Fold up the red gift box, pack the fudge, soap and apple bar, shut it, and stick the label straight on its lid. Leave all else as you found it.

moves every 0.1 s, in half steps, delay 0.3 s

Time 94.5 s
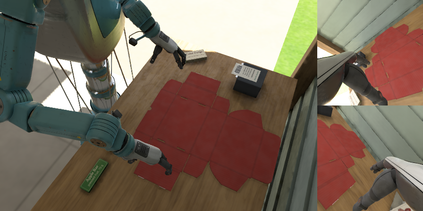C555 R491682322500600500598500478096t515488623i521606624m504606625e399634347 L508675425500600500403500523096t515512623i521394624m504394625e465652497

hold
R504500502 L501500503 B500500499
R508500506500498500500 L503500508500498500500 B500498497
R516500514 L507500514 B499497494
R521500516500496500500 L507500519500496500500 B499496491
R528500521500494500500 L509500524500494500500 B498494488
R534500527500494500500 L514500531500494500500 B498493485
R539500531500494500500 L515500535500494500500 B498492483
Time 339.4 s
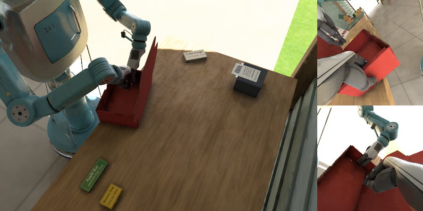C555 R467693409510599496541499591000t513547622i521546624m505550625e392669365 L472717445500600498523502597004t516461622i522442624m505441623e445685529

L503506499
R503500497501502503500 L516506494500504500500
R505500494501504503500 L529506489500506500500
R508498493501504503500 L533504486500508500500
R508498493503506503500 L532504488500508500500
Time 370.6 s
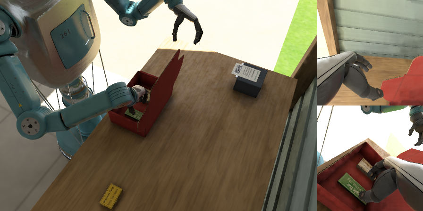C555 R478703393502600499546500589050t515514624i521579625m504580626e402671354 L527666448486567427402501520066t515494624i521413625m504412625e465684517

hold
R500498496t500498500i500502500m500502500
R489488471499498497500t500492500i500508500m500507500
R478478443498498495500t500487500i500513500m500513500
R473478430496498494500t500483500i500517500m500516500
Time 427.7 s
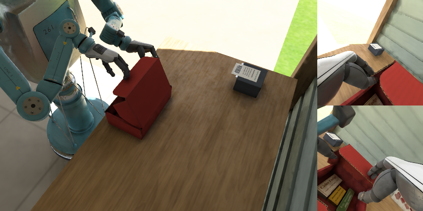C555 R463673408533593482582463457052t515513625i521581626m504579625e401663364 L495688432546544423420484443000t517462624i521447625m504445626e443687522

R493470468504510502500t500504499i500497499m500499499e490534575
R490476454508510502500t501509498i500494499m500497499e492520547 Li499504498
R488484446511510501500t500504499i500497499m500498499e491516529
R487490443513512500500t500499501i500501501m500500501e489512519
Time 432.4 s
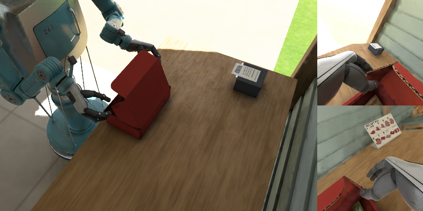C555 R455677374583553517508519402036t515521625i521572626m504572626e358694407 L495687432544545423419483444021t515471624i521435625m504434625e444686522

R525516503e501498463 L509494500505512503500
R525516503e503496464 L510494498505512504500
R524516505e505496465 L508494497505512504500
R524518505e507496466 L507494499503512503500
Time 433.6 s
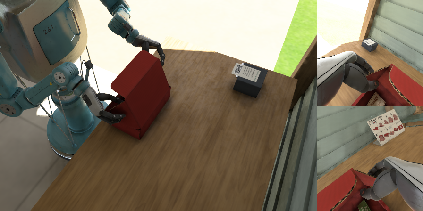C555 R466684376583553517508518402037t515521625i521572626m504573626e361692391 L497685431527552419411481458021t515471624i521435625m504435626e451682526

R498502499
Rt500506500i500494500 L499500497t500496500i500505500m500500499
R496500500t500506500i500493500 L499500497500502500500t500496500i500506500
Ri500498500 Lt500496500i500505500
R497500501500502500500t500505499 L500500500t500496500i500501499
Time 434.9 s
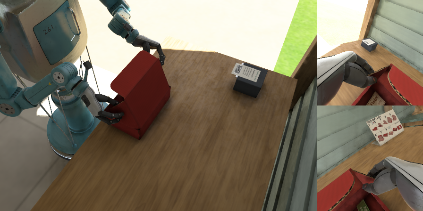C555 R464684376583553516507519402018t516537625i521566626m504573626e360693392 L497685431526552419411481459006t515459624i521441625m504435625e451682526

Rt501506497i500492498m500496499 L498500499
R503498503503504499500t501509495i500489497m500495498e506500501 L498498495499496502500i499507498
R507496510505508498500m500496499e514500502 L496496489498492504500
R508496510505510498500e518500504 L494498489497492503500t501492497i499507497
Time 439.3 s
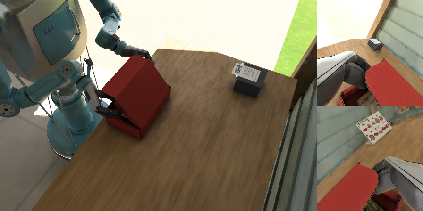C555 R462692385590544502492520402009t516543623i522567626m504567624e356692391 L488693429542543420418480446006t515458623i521437626m504438624e441688522

R497514501501496498500e488496488 L498514504500504500500
R495512496501498498500 L502512505498504499500
R493512492t501506499i499486496 L505510509
R495508496500496500500 L504508506i500513496
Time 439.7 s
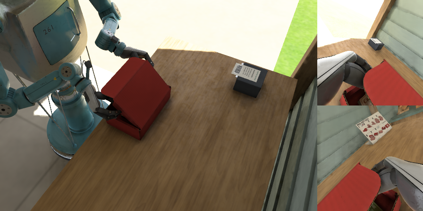C555 R461695385591542502493520402008t516543623i521566626m504567624e353692391 L487695430542542420418481447005t515458623i521438626m504438624e439688524

R500504500
R502504501500498500500
hold
R503504503t502506498
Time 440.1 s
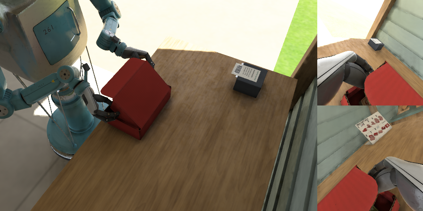C555 R460696384591541502494519402006t516544623i521563625m504567624e351692389 L488696432542541419417481447004t515458623i521440625m504439624e439688527

Rt501504498i499492497
Rt500501499i500497499
Rt500499500i500501500m500501500
Rt500498500i500501500m500502500
Rt500498500i500502500m500503500
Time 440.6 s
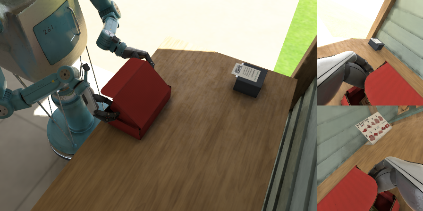C555 R460696384591541502494519402006t516544623i521563625m504567624e350692389 L488696432542541419417481447004t516458623i522440626m504439624e439688527

Rt500497500i500502500m500503500
Rt500492501i500505500m500506500
Rt499481502i500511500m500511501
Rt499481501i499512499m500510501
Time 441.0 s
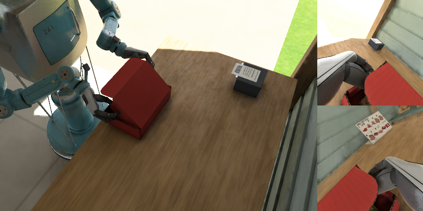C555 R460696384591541503494519402011t516542623i521566625m504569624e350692389 L488696432542541419417481447004t516458623i522440626m504439624e439688527

Rt500485501i499508500m500506501
Ri499500500m500500501
Ri500496500m500497500
Rm500496500
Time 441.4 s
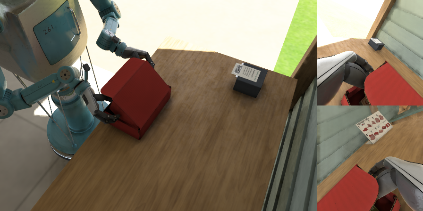C555 R460696384591541503495519402039t515525624i521578625m504580625e350692389 L488696432542541419417481447004t516458623i522440625m504439624e439688527

Rt500499500m500496500 Li498512495m500500501
Rm500497500
Rm500498500
hold
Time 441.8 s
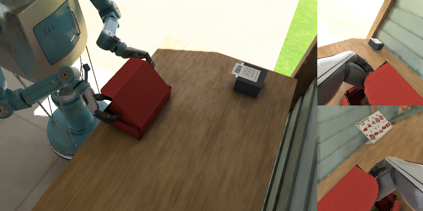C555 R460696384591541503495519402041t515520625i521575625m504577625e350692389 L488696432542541419417481447004t516458623i522440625m504439624e439688527

R496500500t500497500i500503501m500502500
R473498505t500493500i500506501m500506500
R451496511i500506500m500506500
R448498513e453492498
R456498509e459490492
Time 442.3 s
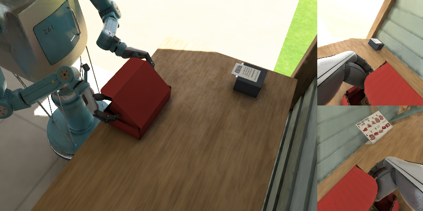C555 R459696385591541503495519402043t515518625i521576626m504576625e350692389 L488696432542541419417481447004t516458623i521441625m504438625e439688527

R467496491500496504500
R472494470500488509500
R474492451501480518500
R476486438500474524500e478442395
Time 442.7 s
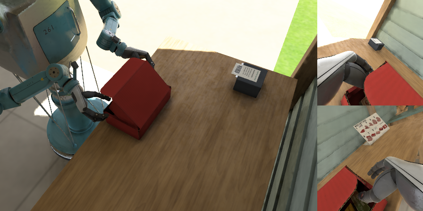C555 R449695386591541504495519402053t515513625i521581625m504581625e340690389 L488696432542541419417481447004t516458623i521441625m504438625e439688527

R483482446498474523500e489436396
R491482463494474522500
R498480479490476522500
R505478489487478523500
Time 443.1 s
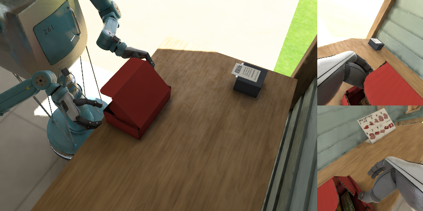C555 R443693376583554517508519402053t515513625i521581625m504581625e334682373 L488696432542541419417481447004t516458623i521441625m504438625e439688527

R508476493485480524500 Lm500501499
R510472492483480523500
R514468493481478522500
R516468494479478521500
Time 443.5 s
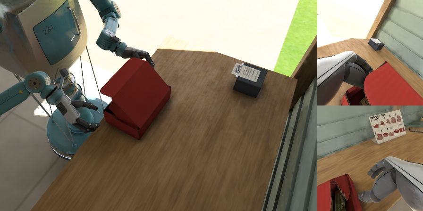C555 R442690372569568526522514403053t515513625i521581625m504581625e337671358 L488696432542541419417481447004t516458623i521441625m504438625e439688527

R516466494477480520500
R518466495476480518500
R518468495477480516500
R517470497477480516500
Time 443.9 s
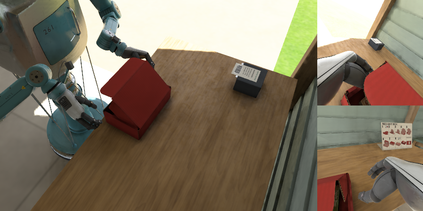C555 R444683371552582524536504407053t515513625i521581625m504581625e347667351 L488696432542541419417481447004t516458623i521441625m504439624e439688527

R518470504478482514500
R518472513477482511500
R520474524476480509500e554488496
R524474535474478508500
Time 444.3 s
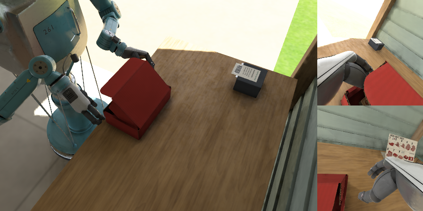C555 R447677369539591515549493413053t515513625i521581625m504581625e358664347 L488696432542541419417481447004t516458623i521441625m504439624e439688527

R526476545472476507500
R527478552473476505500
R527480556476478504500
R528482559477482503500
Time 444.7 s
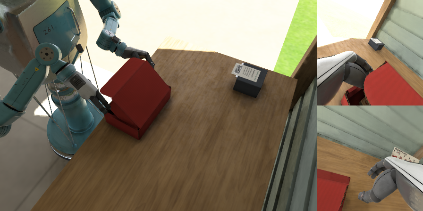C555 R451671375531595502563482424053t515513625i521581625m504581625e371662347 L488696432542541419417481447003t516458623i521441625m504439624e439688527

R529486557479484502500
R528492555485486500500e555492528 Lt500492497
R527498552487488499500e548492529
R528500550490492498500e543498531
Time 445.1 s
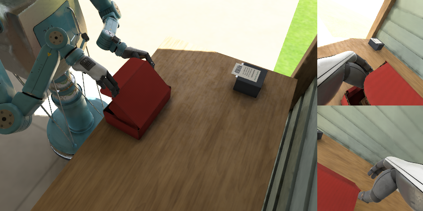C555 R457667387529595489574470440053t515513625i521581625m504581625e387661352 L488696432542541419417481447003t516458623i521441625m504439624e439688527

R529504551493492497500e541500534
R531508552493492497500
R529512546495494497500
R521516540496496498500
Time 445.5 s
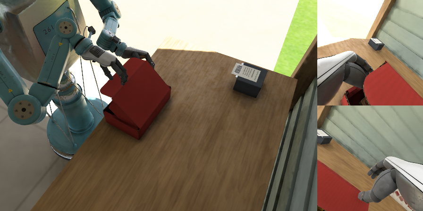C555 R463666398531593482578464449053t515513625i521581625m504581625e398660359 L488696432542541419417481447003t515458623i521441625m504439624e439688527

R512526532
R504534524
R499524513
R498508504
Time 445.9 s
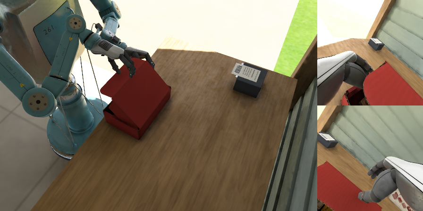C555 R469669408533592480579461453053t515513625i521581625m504581625e405661366 L488696432542541419417481447003t515458623i521441625m504439624e439688527

hold
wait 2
R500506500
R503512499
R503514499501500503500
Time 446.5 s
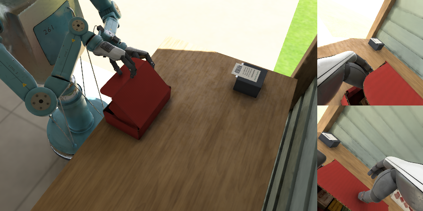C555 R469673410533592480579461453053t515513625i521581625m504581625e405664369 L488696432542541419417481447003t515458623i521441625m504439624e439688527

R500514500
hold
R500504500
hold
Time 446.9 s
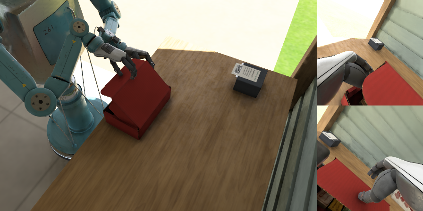C555 R469675410533592480580462453054t515512625i521581625m504581625e404664369 L488696432542541419417481447003t515458623i521441625m504439624e439688527

R500502500
Rt500499499 Lt501494499i500508498
Lt500498500i500503499
Rt500498500 Lt500501500i500499500m500499500
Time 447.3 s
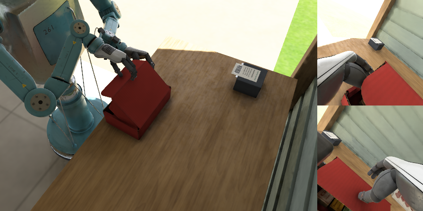C555 R469676410532593481580462453053t515513625i521581625m504581625e404665369 L488697432542541419417481447003t515458623i521441625m504439624e439688527

Rt500498500 Lm500498500
Lt500501499i500499500m500498500
Lt500502500i500498500m500497500
Lt500508500i500494500m500494500
Lt500512501i500491500m500494501
